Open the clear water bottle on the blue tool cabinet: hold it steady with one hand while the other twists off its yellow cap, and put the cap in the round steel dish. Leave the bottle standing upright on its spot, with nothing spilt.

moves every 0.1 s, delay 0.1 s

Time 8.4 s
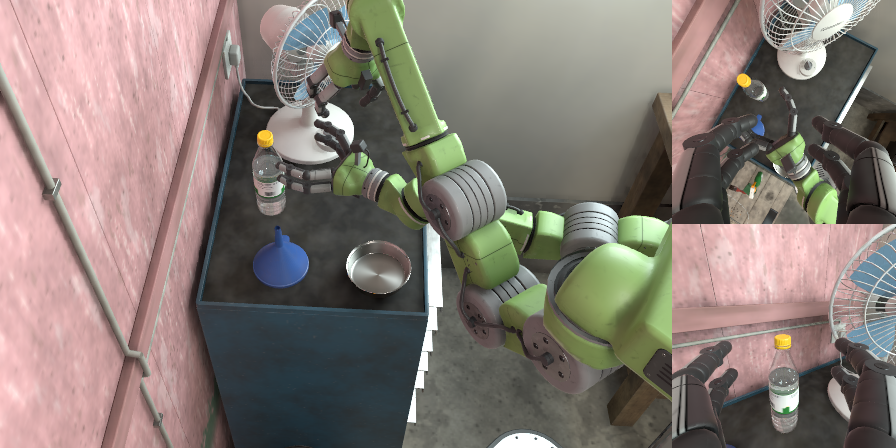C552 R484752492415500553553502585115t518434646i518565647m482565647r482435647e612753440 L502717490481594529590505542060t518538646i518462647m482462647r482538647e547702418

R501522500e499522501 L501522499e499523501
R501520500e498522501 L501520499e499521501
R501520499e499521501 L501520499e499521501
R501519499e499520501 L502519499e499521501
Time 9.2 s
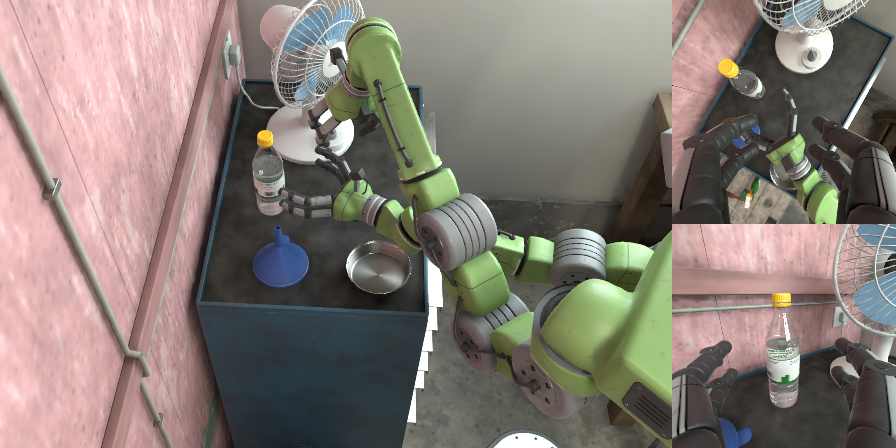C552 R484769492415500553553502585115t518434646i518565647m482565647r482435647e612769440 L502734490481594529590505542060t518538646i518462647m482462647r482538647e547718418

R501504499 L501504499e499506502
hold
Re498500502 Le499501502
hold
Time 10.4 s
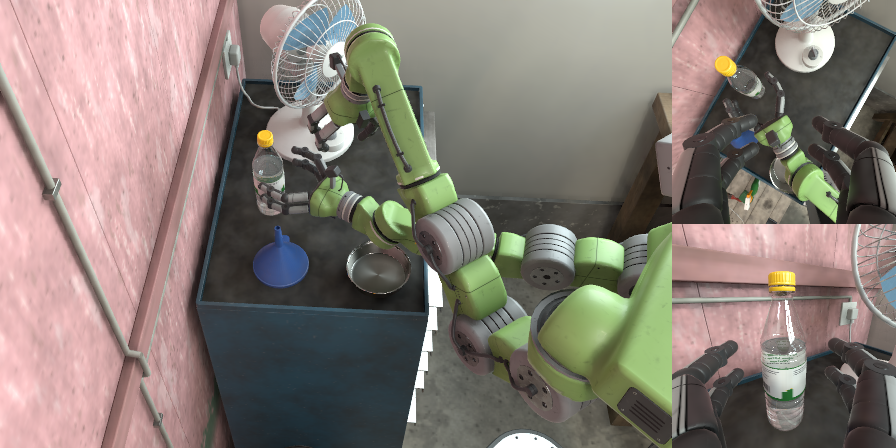C552 R469774500415500553553502585098t518442646i518556647m482556647r482444647e597771446 L502736490481594529590505542060t518538646i518462647m482462647r482538647e546721418

R476505515
R477506515t500508501i500487501m500487501r500513501
R479507514t500501500i500499500m500499500r500501500
R483507511t500505501i500492501m500492501r500508501
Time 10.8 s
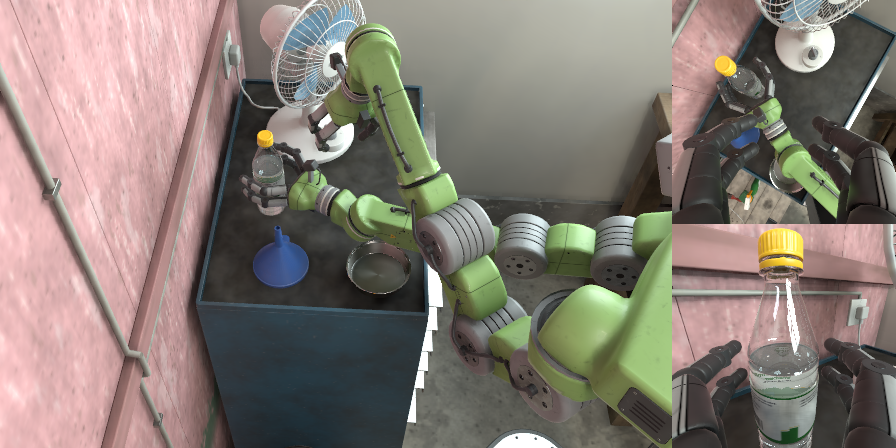C552 R459777506415500553553501585085t518448647i518549647m482549647r482451647e586769451 L502736490481594529590505542060t518538646i518462647m482462647r482538647e547721418

R488504508t500498500i500506500m500506500r500494500e481480509
R495501503
R500500500
Ri500502499
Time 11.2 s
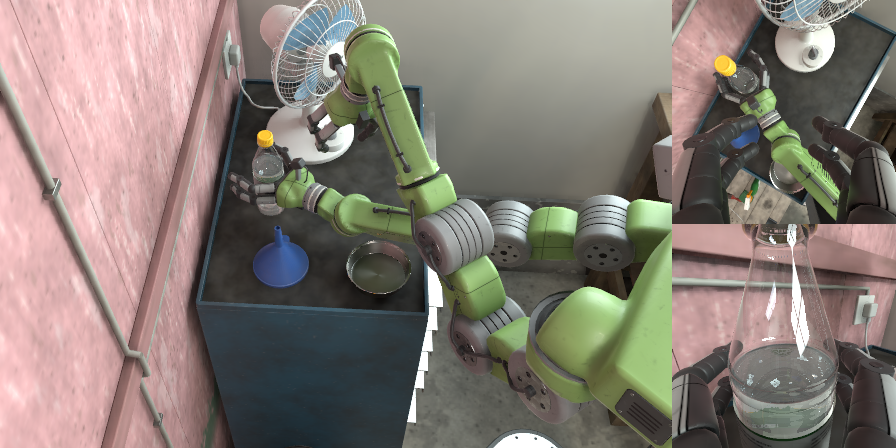C552 R455778508415500553553502585092t518446647i518554647m482554647r482446647e581764453 L502736490481594529590505542060t518538646i518462647m482462647r482538647e546721418

Rm500501499r500499499
hold
hold
Rt500506500i500495500m500496500r500504500
Rt500505500m500495500r500505500
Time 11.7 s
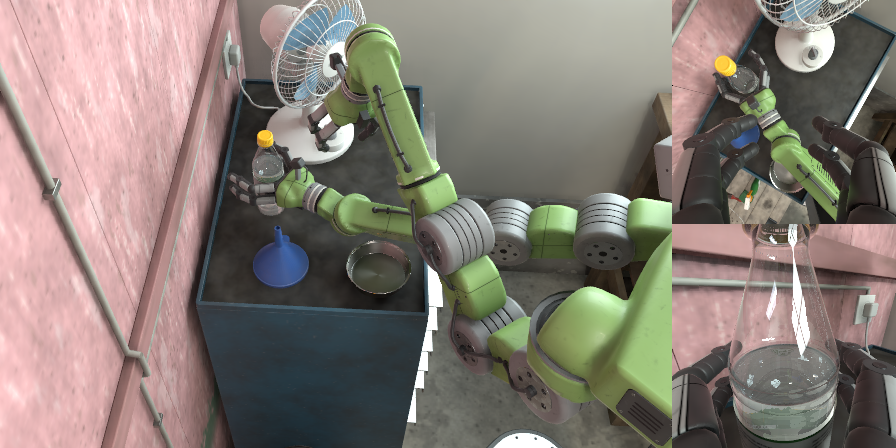C552 R455778508415500553553502585092t518446647i518554647m482554646r482446646e581763453 L502736489481594529590505542060t518538646i518462647m482462647r482538647e546721418

Ri500495500m500495500r500506500
Rt500502500i500495500m500495500r500505500
Ri500495500m500495500r500505500
Ri500495500m500495500r500505500
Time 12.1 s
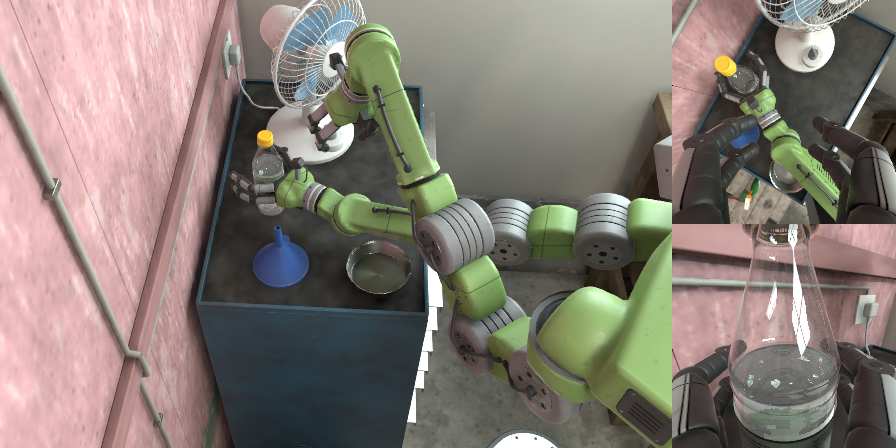C552 R455778508415500553553502585079t518451647i518547646m482548646r482453646e581763453 L502736489481594529590505542060t518538646i518462647m482462647r482538647e546721418

Rt500502500i500495500m500495500r500505500
Rt500503500i500495500m500495500r500505500
Rt500504500i500495500m500495500r500505500
Rt500504500i500495500m500495500r500505500
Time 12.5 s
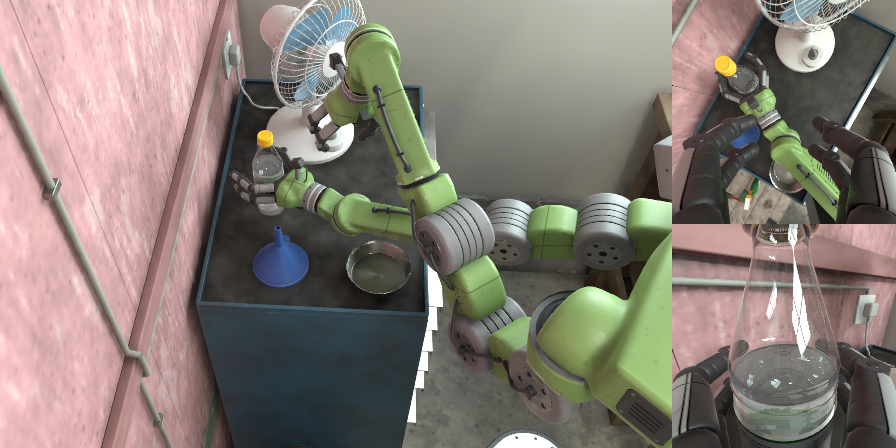C552 R455778508415500553553502585071t518454647i518541646m482542646r482458646e581763453 L502736489481594529590505542060t518538646i518462647m482462647r482538647e546721418

Rt500504500i500495500m500495500r500505500
Rt500505500i500495500m500495500r500505500
Rt500505500i500495500m500495500r500505500
Rt500505500i500495500m500495500r500505500
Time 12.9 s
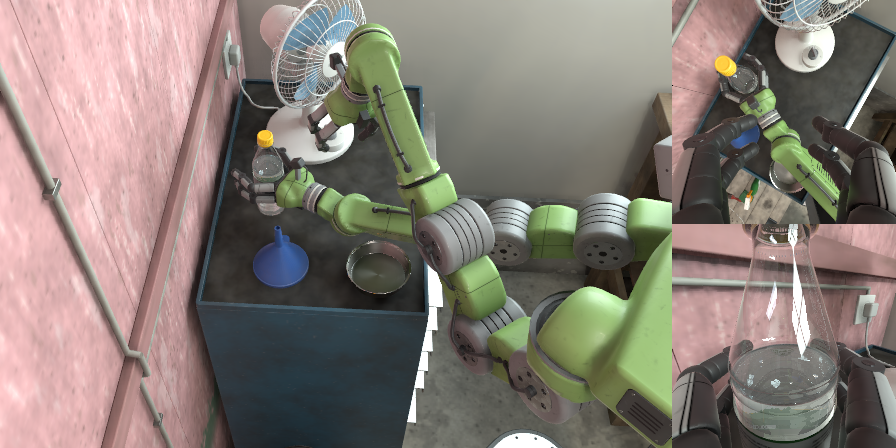C552 R455778508415500553553502585060t518460647i518536647m482536646r482464646e581763453 L502736489481594529590505542060t518538646i518462647m482462647r482538647e546721418

Rt500505500i500495500m500495500r500505500
Rt500505500i500495500m500495500r500505500
Rt500505500i500495500m500495500r500505500
Rt500505500i500495500m500495500r500505500
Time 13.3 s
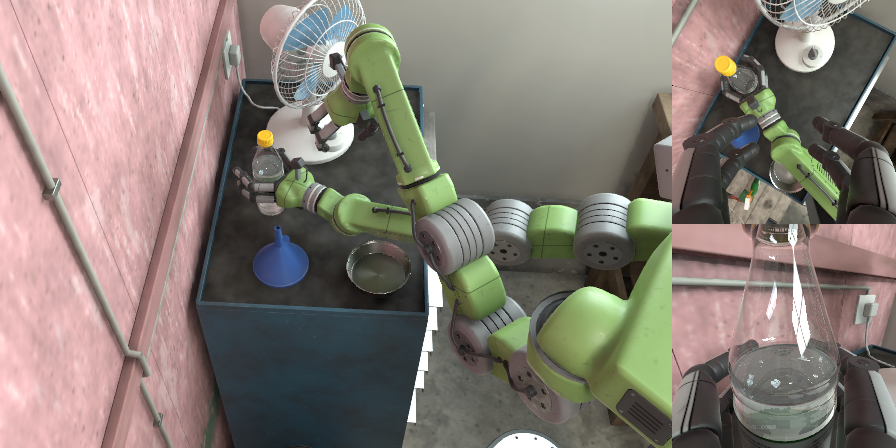C552 R455778508415500553553502585048t518466647i518530647m482531647r482469647e581763453 L502736489481594529590505542060t518538646i518462647m482462647r482538647e546721418

Rt500505500i500495500m500495500r500505500
Rt500505500i500495500m500495500r500505500
Rt500506500i500495500m500495500r500505500
Rt500506500i500495500m500495500r500505500
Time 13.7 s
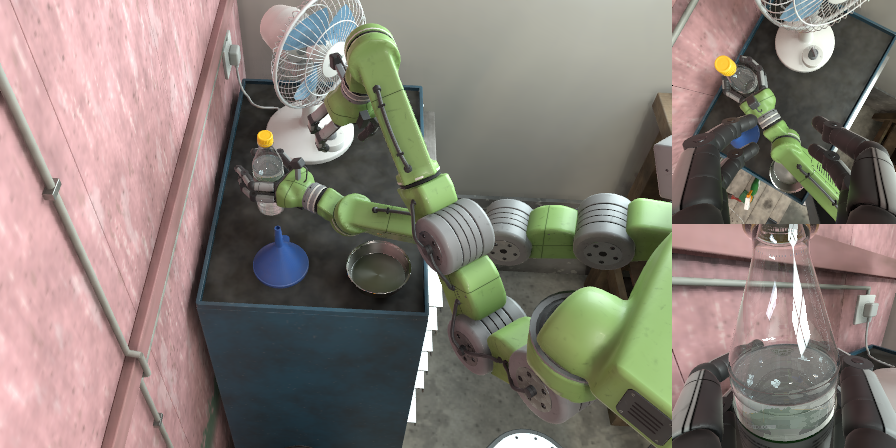C552 R455778508415500553553502585036t518472647i518524647m482525646r482475646e581763453 L502736489481594529590505542060t518538646i518462647m482462647r482538647e546721418

Rt500506500i500495500m500495500r500505500
Rt500506500i500495500m500495500r500505500
Rt500506500i500495500m500495500r500505500
Rt500506500i500495500m500495500r500505500
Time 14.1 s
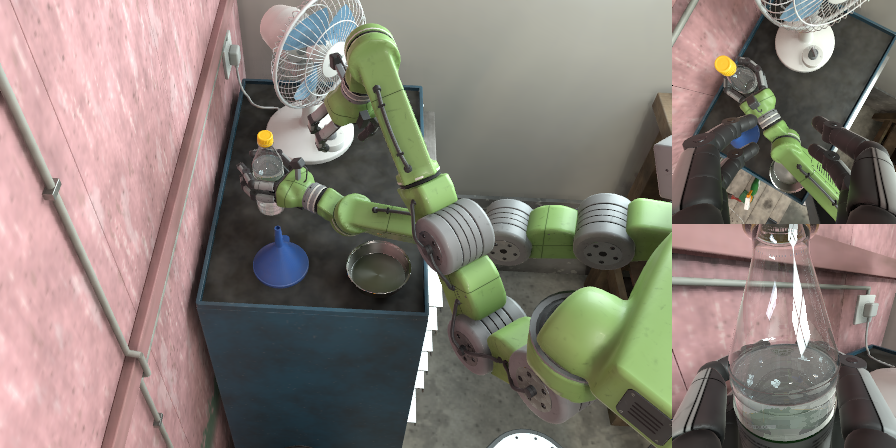C552 R455778508415500553553502585022t518480647i518519647m482519646r482481646e581763453 L502736489481594529590505542060t518538646i518462647m482462647r482538647e546721418

Rt500506500i500495500m500495500r500505500
Rt500506500i500501500m500495500r500505500
Rt500506500i500502500m500495500r500505500
Rt500506500m500501500r500499500
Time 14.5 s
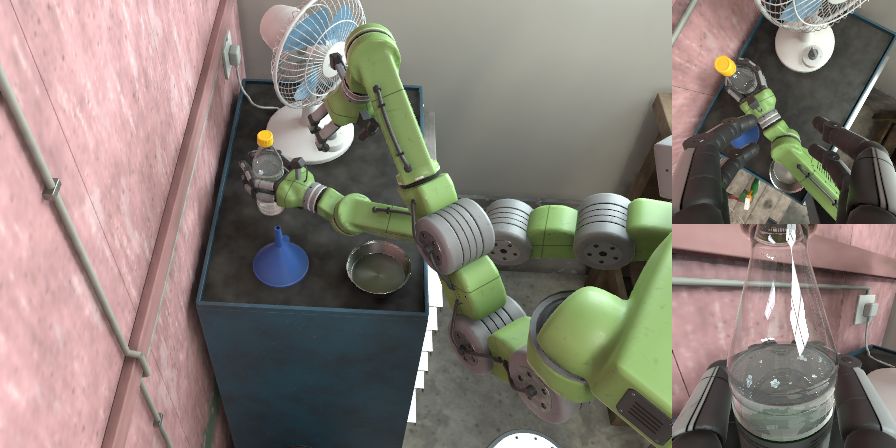C552 R455778508415500553553502585014t518487647i518517647m482514647r482486647e581763453 L502736490481594529590505542060t518538646i518462647m482462647r482538647e546721418

Rt500512495i500479492m500483493r500517493
Rt500523486i500461478m500466479r500533480
Rt500530478i500454467m500456467r500542468
Rt500529480i500468478m500465475r500534475
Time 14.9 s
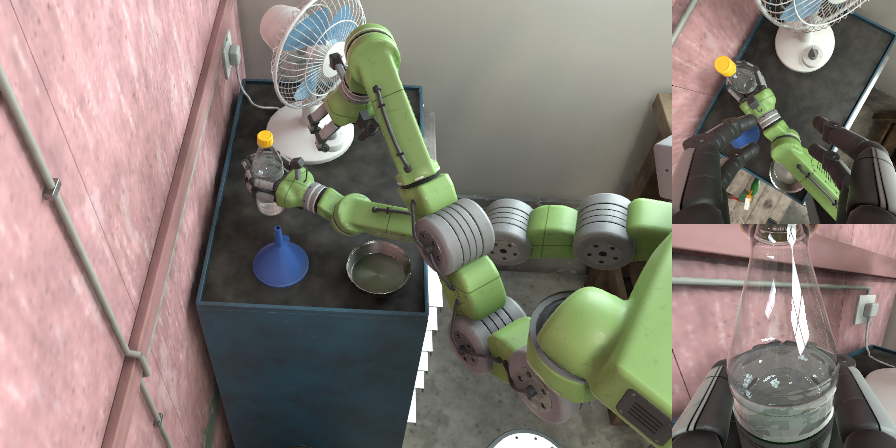C552 R455778508415501553553501585000t518492644i518503639m482505641r482495641e580763453 L502736489481594529590505542060t518538646i518462647m482462647r482538647e546721418

Ri500472483m500467477r500533477
R504497499t500527482i500473484m500467478r500532478 Lt500499500i500501500m500501500r500499500
R504494499 Lt500490499i500514498m500514498r500486498
R507492498e507513499 Lt500498500i500502500m500502500r500498500
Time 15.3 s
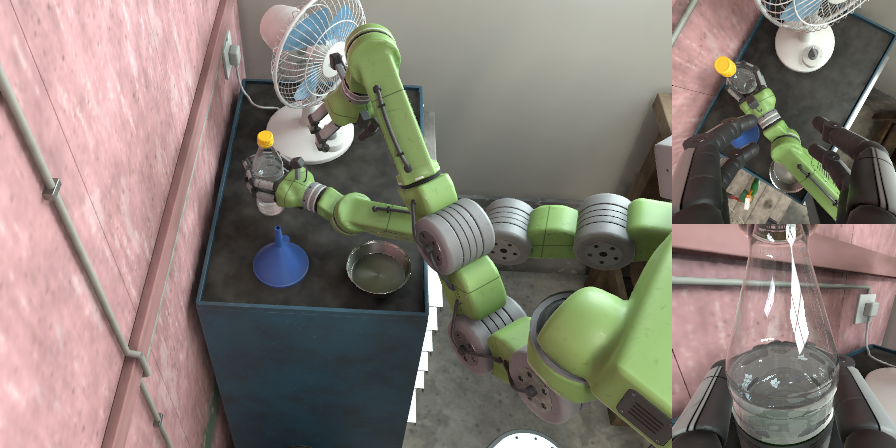C552 R455778508415501553553501585000t519493644i518503639m482505641r482496641e581763453 L502736490481594529590505542055t518536646i518465647m482465647r482535647e546721418

R514490496e514525496 Lt500493499i500510498m500510498r500490498
R520489494 Lt500502501i500496501m500496501r500504501
R527489491
R532492489
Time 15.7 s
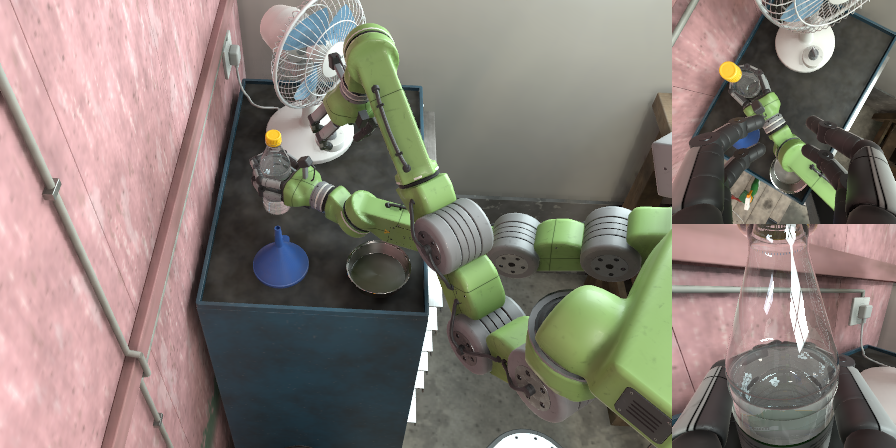C552 R461776506415500553553502585000t519493644i518503639m482505641r482496641e589774450 L502736490481594529590505542049t518533647i518468647m482468647r482532647e547721418

R534494490t500528481i500473485 Li500498500m500498500r500502500
R533495491
R533498492
R532499492 L501500500
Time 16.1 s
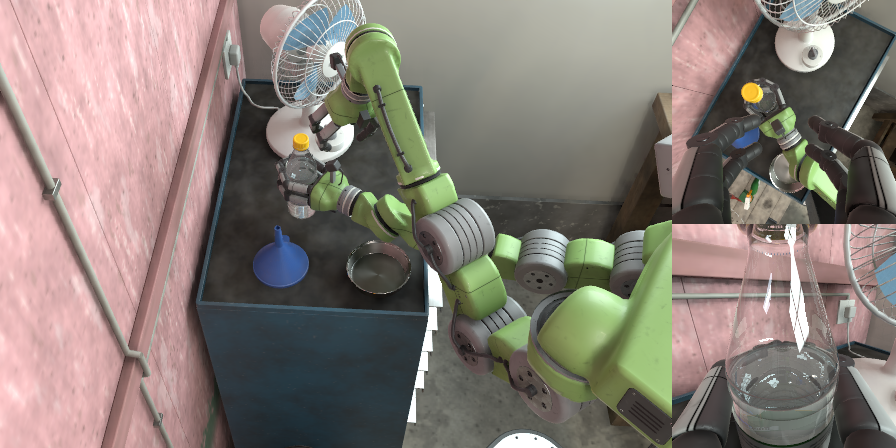C552 R475775502415500553553502585000t519493644i518503640m482505641r482496641e603780446 L502736490481594529590505542052t518534647i518466647m482466647r482534647e546721418

R531500492 L500503502498497498500
R528501493 L498507504495494495500
R522504495 L497511506493493493500
R515506496 L496514506492492493500
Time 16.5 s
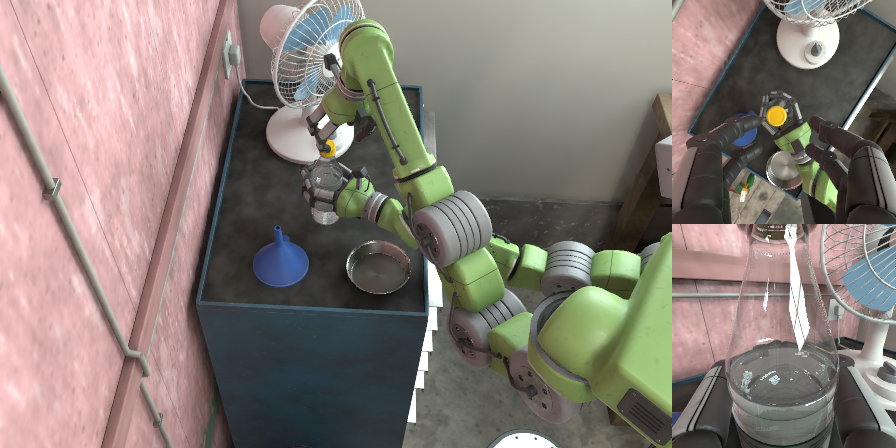C552 R486776500415500553553502585000t519493644i518503640m482505641r482496641e612783443 L501738491484596523588503547052t518534647i518466647m482466647r482534647e545719420

R508504498t500528480i500474485e504504499 L496516506491493493500e489490518
L497516505491494494500
L498516504492495495500
L499517502492496495500
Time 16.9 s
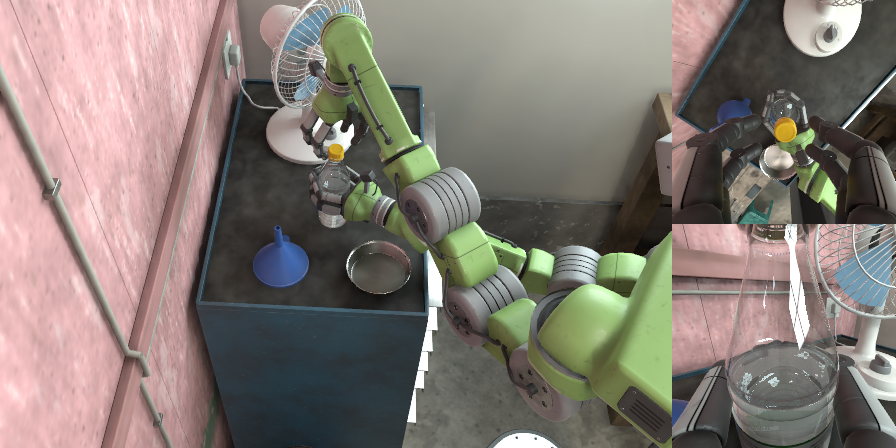C552 R489778499415500553553502585000t519493643i518503640m482505641r482496641e616785442 L499746494494600507583501556052t518534647i518466647m482466647r482534647e540712428

L500514500494497496500
Rt500529480i500474487 L501510499496499498500
L501506499
R501498499499500499500
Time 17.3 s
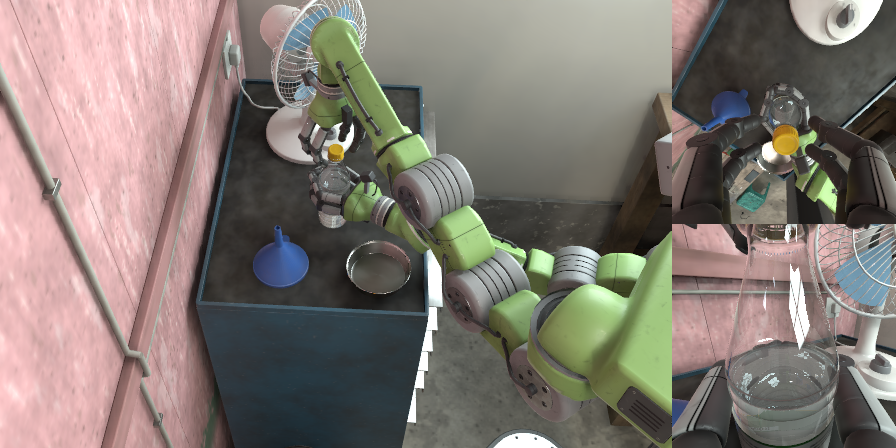C552 R489777499415500553553502585000t519493643i518503640m482505641r482496641e616785442 L499751494499600499581502558052t518534647i518466647m482466647r482534647e538710431

hold
hold
R501499499
hold
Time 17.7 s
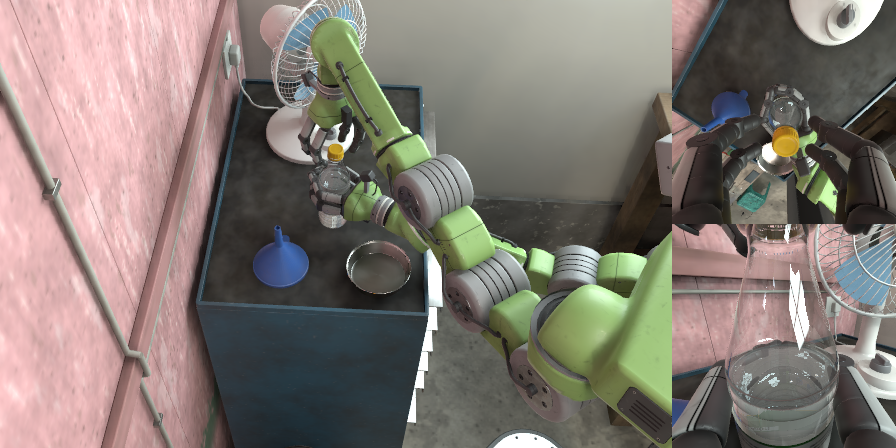C552 R489778499415501553553502585000t519493643i518503641m482505641r482496641e616785442 L499751494498600500581502558052t518534647i518466647m482466647r482534647e538710431

Rt499529479i500474486 L503499497
L503499496
hold
hold
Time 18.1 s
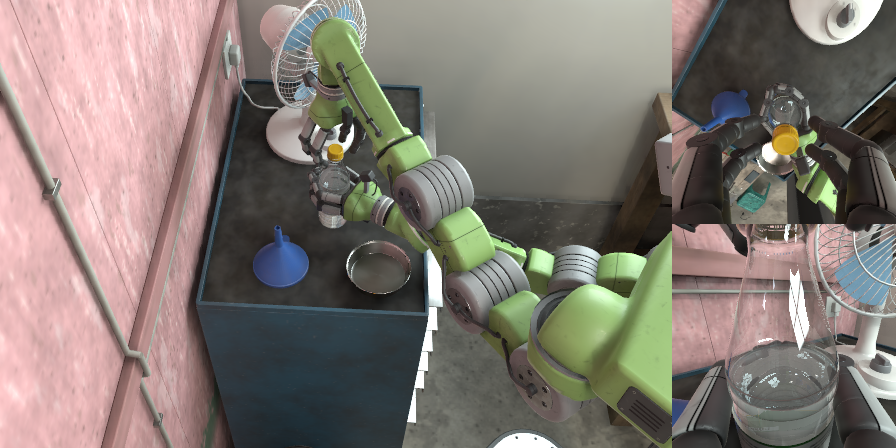C552 R489778499415500553553502585000t518493643i518503641m482505641r482496641e616785442 L499751494498600500581502558052t518534647i518466647m482466647r482534647e538711431

hold
L504497498500512500500t500496500i500503500m500503500r500497500
Rt501530478i500475487m500467478r500532479 L506496497500522500500t500490500i500509500m500509500r500491500e501497500
L506496497500517500500t500487500i500512500m500512500r500488500e500500501
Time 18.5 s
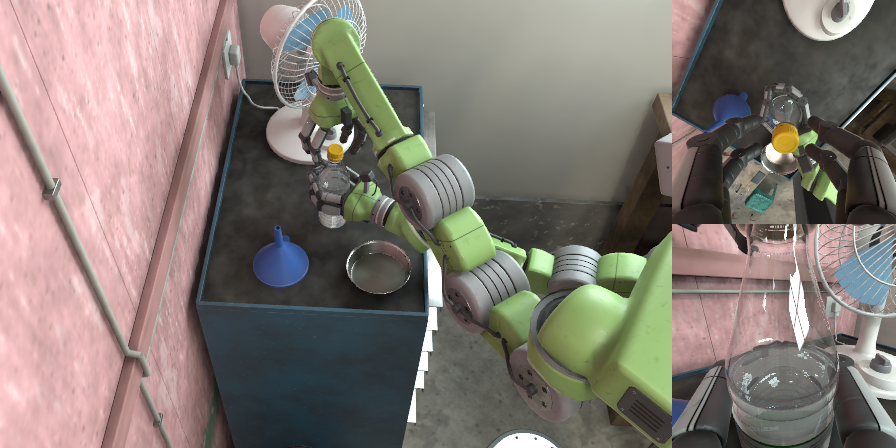C552 R489778499415500553553502585000t518493643i518503641m482505641r482496641e616785442 L499750494498600500590502544046t518530647i518469647m482469647r482531647e539710430

L504499498t500487500i500512500m500512500r500488500
Lt500487500i500512500m500512500r500488500
Lt500494500i500512500m500512500r500488500
Lt500494500i500505500m500505500r500495500
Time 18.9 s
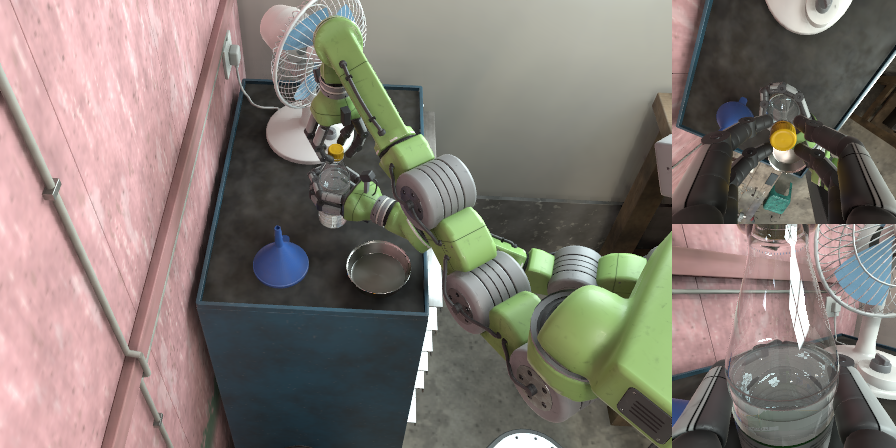C552 R489778499415501553553502585000t519493643i518503641m482505641r482495641e616785442 L500750494498600500592501539016t518515647i518483647m482483647r482517647e539710431

Li500506500m500506500r500494500
Lt500495498i500505498m500506498r500495498
Lt500488494i500517492m500518492r500483492
Rt499530477i500475488r500532478 Lt500499500i500502500m500503500r500497500
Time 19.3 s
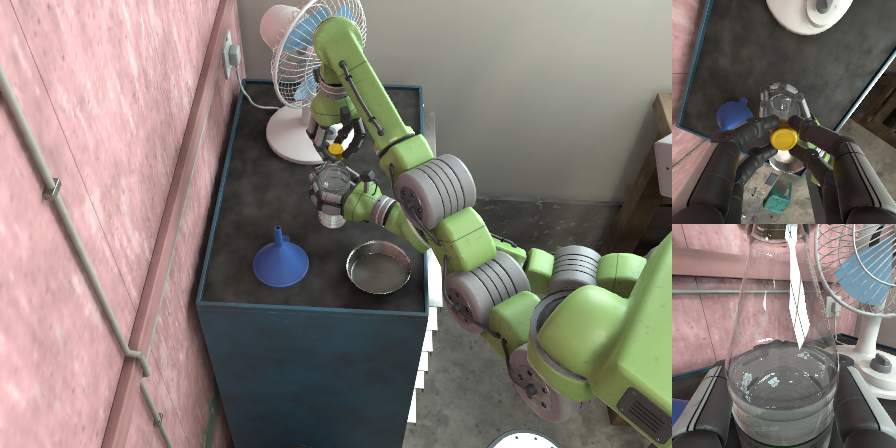C552 R489777499415500553553502585000t519493643i518503641m482505641r482495641e616785442 L500750494498600500592501539005t518510646i518489646m482487646r482512646e539710431

Lt500500501i500501500m500503499r500498499
Lt500494497i500510496m500513495r500488495
Lt500485493i500522489m500524488r500477489
Lt500487493i500520490m500521489r500480490
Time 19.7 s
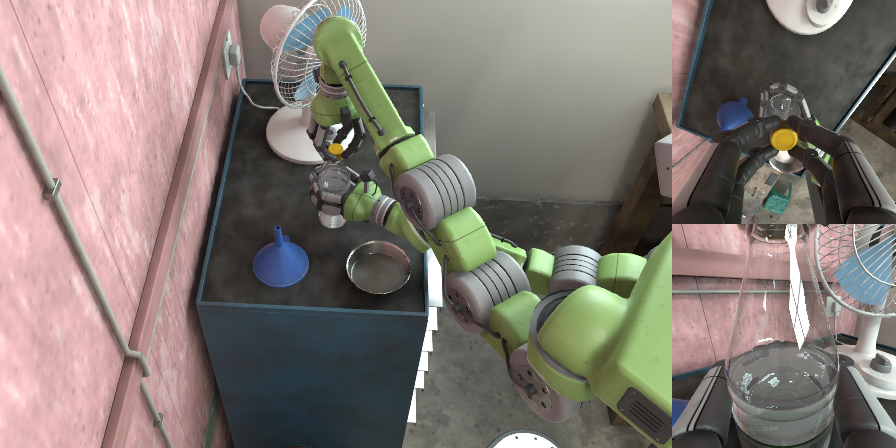C552 R489777499415501553553502585000t518493643i518504641m482505641r482495641e616785442 L500751494498600500592501539003t519509646i518490646m482488646r482512646e539710431

L502500498i500517491m500520490r500480490
L502501498
Lt499492496i500516492
hold
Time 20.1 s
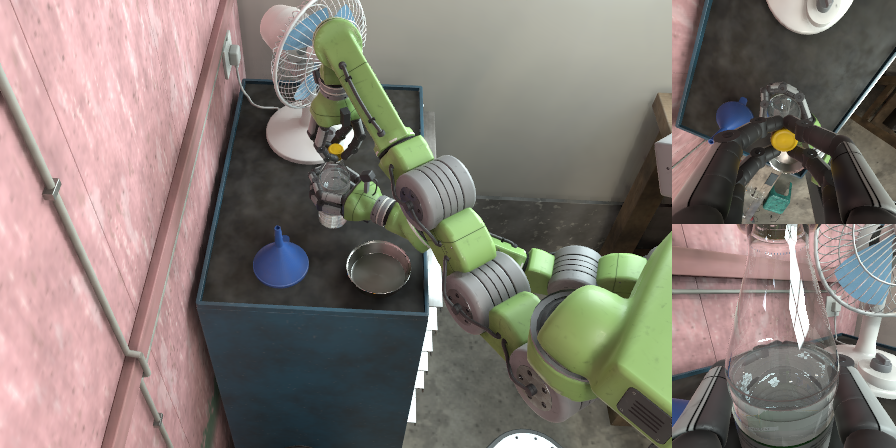C552 R489778499415501553553502585000t518493643i518504641m482505641r482495641e616785442 L500751493499600500592501539000t519506644i518493645m482490646r482511646e539710430

L503499498500495500500
L503499498500490500500
L503499499501483500500
L503499499501476500500
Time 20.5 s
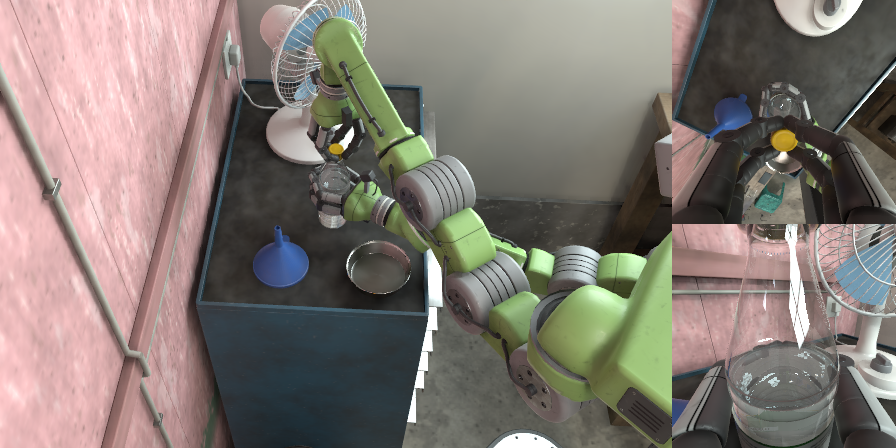C552 R489777499415500552552503585000t518493643i518504641m482505641r482495641e616785442 L500751494499600500585501552000t519506644i518493644m482489646r482510645e539711431

Rt500530476i500475488m500468479 L502499498500467500500
L502499498500460500500t499490495i500516492m500520490
L502499498500452500500
L503499498500447500500e498505503
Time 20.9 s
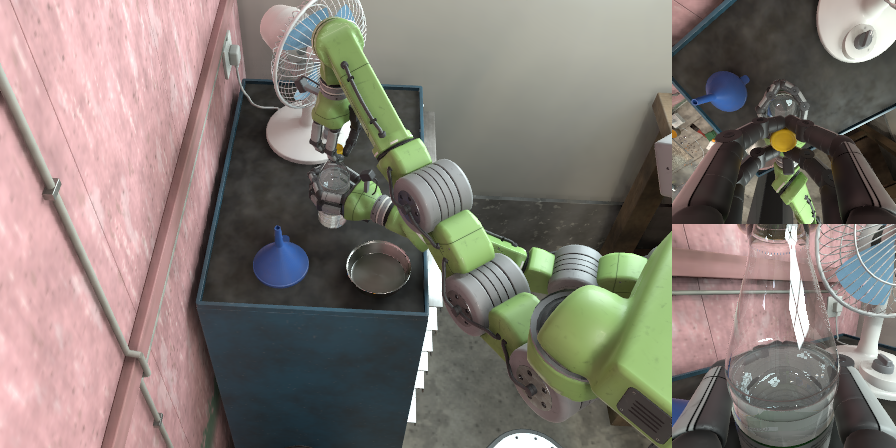C552 R489778499414501552552503586000t518493643i518504641m482505641r482495641e616785442 L500751494499600499545501589000t519506644i518494644m482490645r482507644e538714432

L503499498501444500500e499501501
L503499498501444500500
L502498498500445500500e499498502
L502498499500446500500e499496502
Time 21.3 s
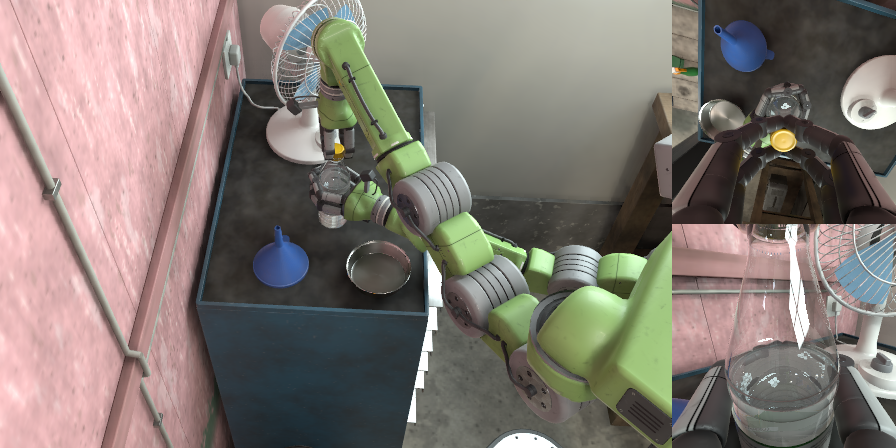C552 R489778499415501552552503585000t518493643i518504641m482505641r482495641e616785442 L500751494499600499474500597000t520506644i518493644m482491645r482508645e538715432

L503499499500445500500e499498501
L503499498500445500500e499500501
L502498498500445500500e499499501
L502498498500445500500e499500501
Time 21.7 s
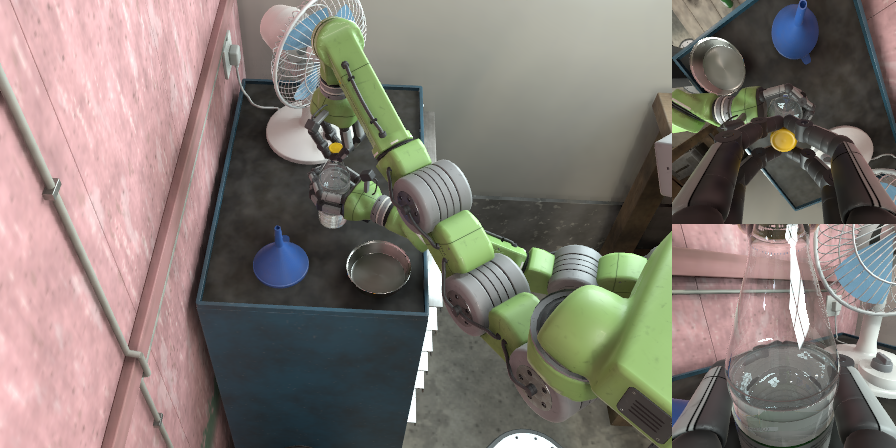C552 R489778499415501552552503585000t518493643i518504641m482505641r482495641e616785442 L500751494500600499412501548000t520506644i518493644m482491645r482508645e538714432

Rt500531475i500476488 L502498498500445500500e499500501
L502499498500445500500e499501501
L502498498500446500500e499500501
L502498498500445500500e499500501
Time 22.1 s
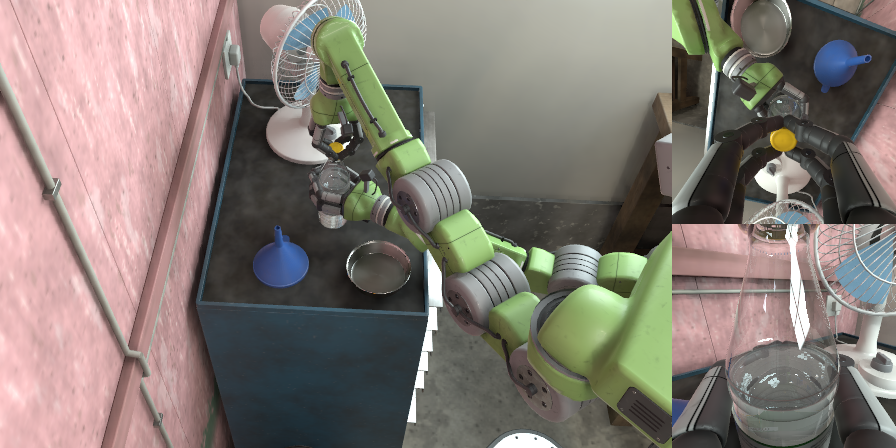C552 R489778499415501552552503585000t518493643i518504641m482505641r482495641e616784442 L499751494501600500409501459000t520506644i518493645m482491645r482509645e538714432

L502498498500445500500e499500501
L503499498500445500500e499500501
Ri500476489 L503499498500445500500e500500501
L502499498500446500500e499500501
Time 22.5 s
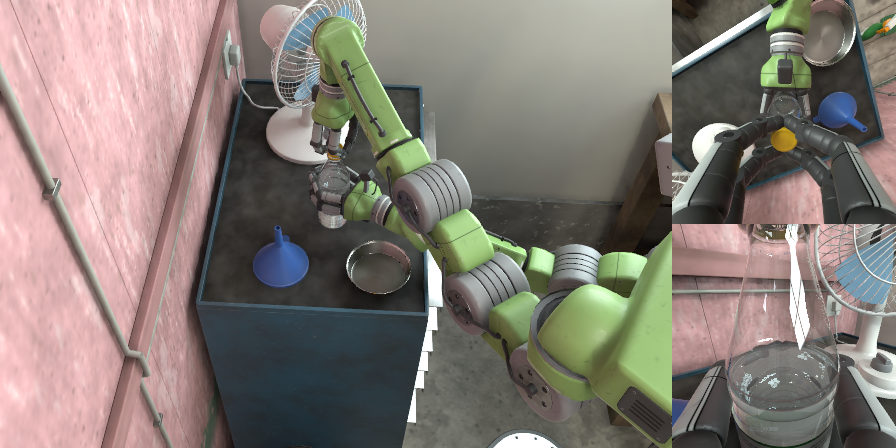C552 R489778499415501552552503585000t518493643i518504641m482505641r482495641e616784442 L499751494501600500467501406000t520506644i518493645m482492645r482509645e538714432

L502499498500446500500e499500501
L502499497501445500500e499501501
L503499497501445500500
L503499498500445500500
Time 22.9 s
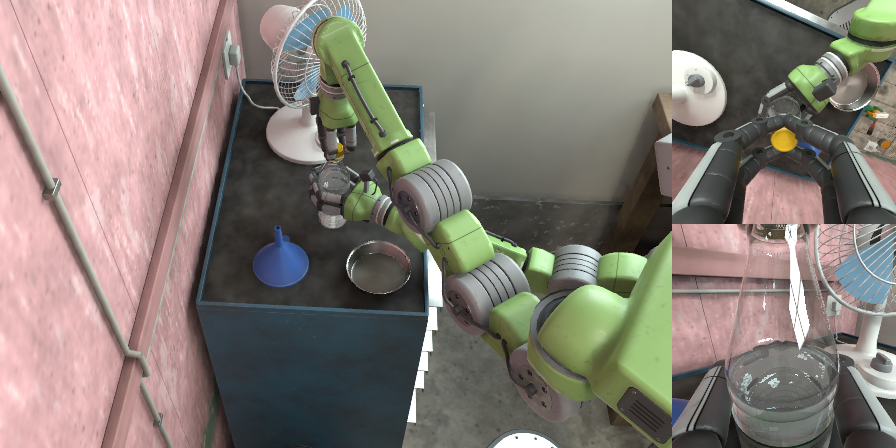C552 R489778499415501552552502585000t518493643i518504641m482505641r482495641e616785442 L500750493500600501546501411000t520506644i518493644m482492645r482509645e538715432

L503499499500445500500
L502499498501447500500
L502497498501453500500
L502495498500461500500
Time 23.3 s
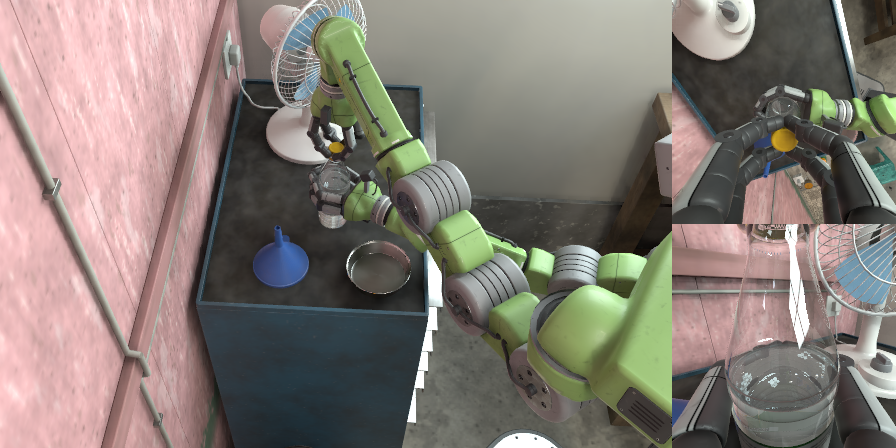C552 R489778499415501552552503585000t518493643i518504641m482505641r482495641e616785442 L500750494499600501592501461000t520506644i518493644m482492645r482509645e538715432

L503493498500477500500
L503492497
hold
L502498498
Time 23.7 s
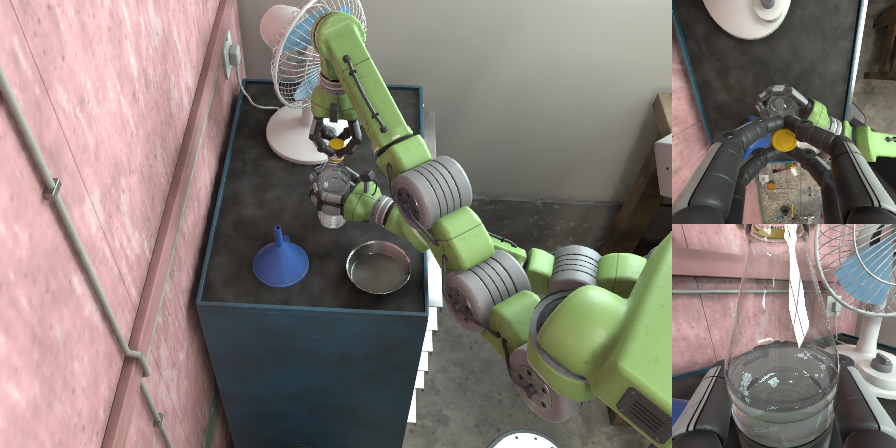C552 R489778499415501553553502585000t518493643i518504641m482505641r482495641e616785442 L500748494499600501599501488000t520506644i518493644m482492645r482509645e538712432

hold
L502499498
L502498497501500501500
L502493495503502502500
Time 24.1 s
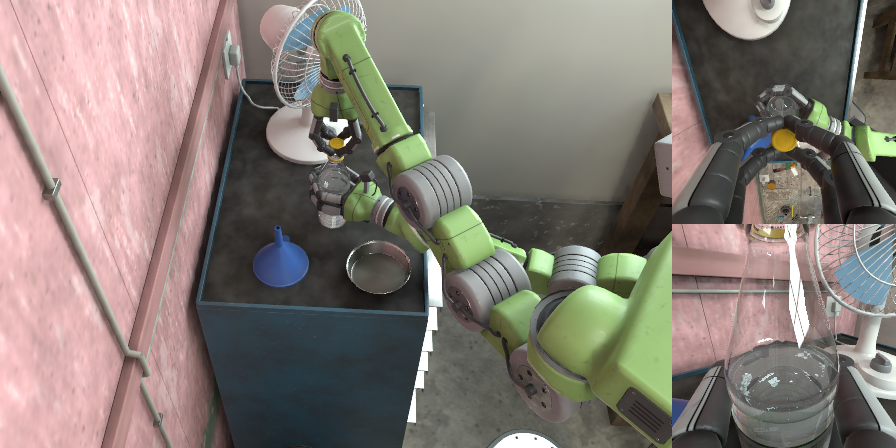C552 R489778499415501553553502585000t518493643i518504641m482505641r482495641e616785442 L500747494499600501599502488000t520506644i518493644m482492645r482509645e538712432

L502489493505505504500
L503487489508507505500
R500497499 L505490484509508506500
R495494501 L506493479509508507500
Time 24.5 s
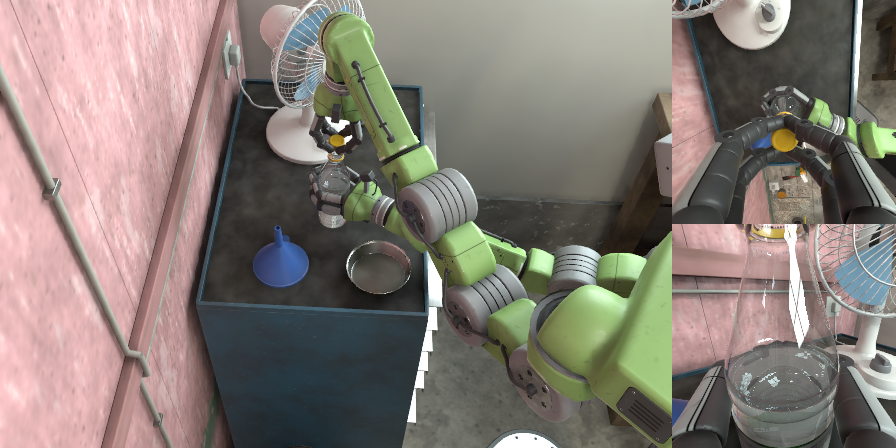C552 R489777499415500553553502585000t518493643i518504641m482505641r482495641e616785442 L501743490492599512597511479000t520506644i518493644m482492645r482509645e541718426

R488491503 L506497477508508508500
R480492505 L506501475507509508500
R475495506 L507505473507508508500
R473497507 L507508472506508508500
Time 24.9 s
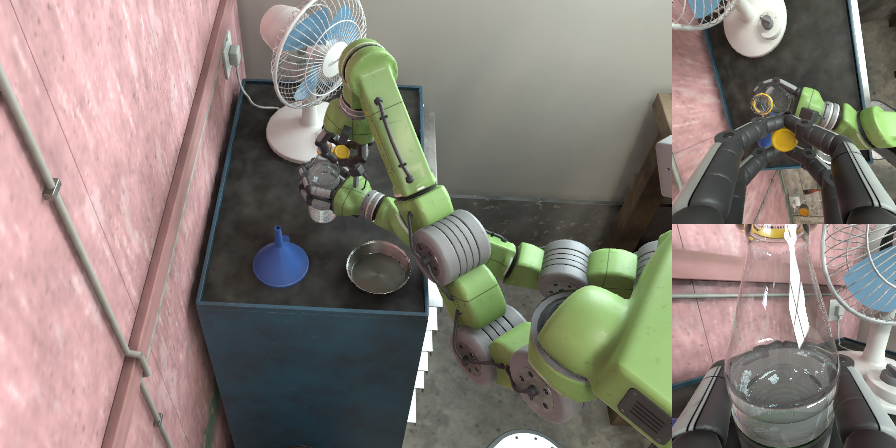C552 R481775502415500553553502585000t518493643i518504641m482505641r482495641e607782445 L503743481482595527592526470000t520506644i518493644m482492645r482509645e547731414

R472497508 L507510471505507508500
R473497507 L506511471505506508500
R473497506 L506513472504506508500
R472500506 L507515472503506507500
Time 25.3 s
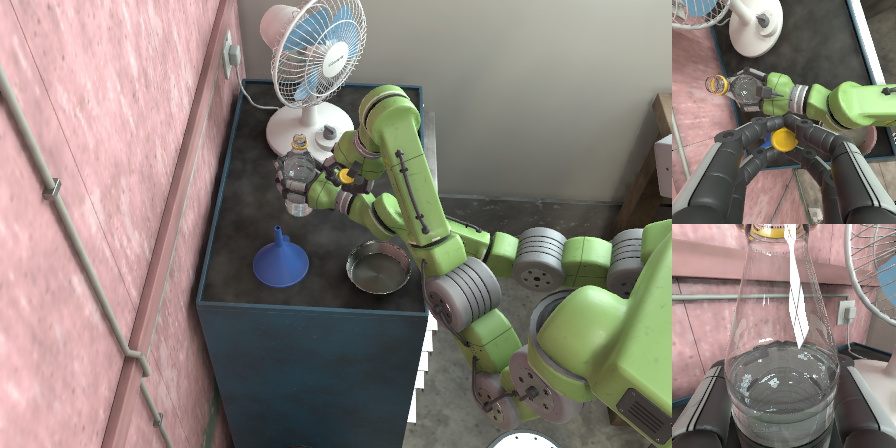C552 R468774505415500553553502585000t518493643i518504641m482505641r482495641e595777448 L505748469473589537584541464000t520506644i518493644m482492645r482509645e552747403

R472502508 L508517472502505506500
R476503508 L507518473502504506500
R480504506 L507517476501504506500
R487506505 L506514480501503504500
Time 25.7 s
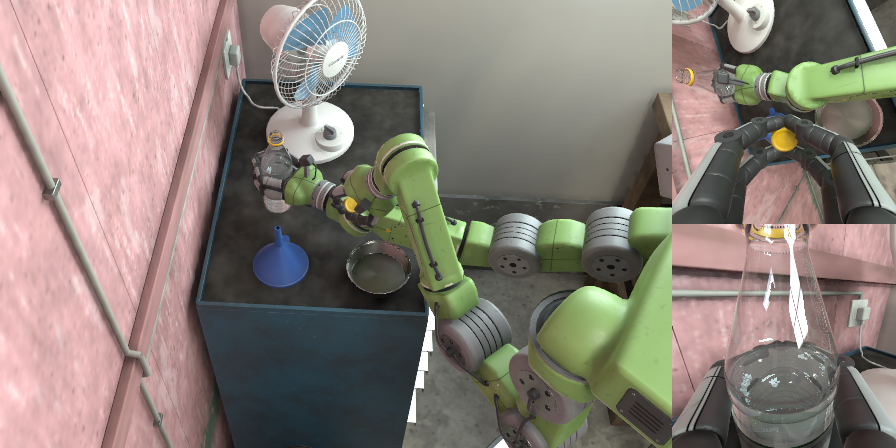C552 R457776508415500553553502585000t518493643i518504641m482505641r482495641e584769452 L507755458467584543577550460000t520506644i518493644m482492644r482509645e558760393

R493505502e481462507 L505511484500502503500e503520492
R497503500e487470505 L504507491e500513498
R500498498e493485502 Le500504500
hold
